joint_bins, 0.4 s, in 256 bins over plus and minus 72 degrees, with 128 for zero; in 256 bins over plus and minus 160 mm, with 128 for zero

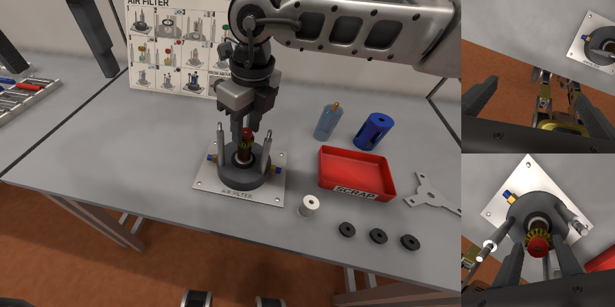R joints 96 15 -90 94 -84 91 -150, 416 0 139, 0 0 -100, 75 -66 0, 42. L joints -16 134 43 114 -44 89 -134, 331 229 314, 0 0 -100, 0 -100 0, 110. Torso joints 404. Base. Head 5 50. Camera 117 7 423, 64 6 -77, 9 -100 0

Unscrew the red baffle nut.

129 128 127 128 129 127 174 98 128 128 128 128 128 128 128 255 128 128 128 128 128 128
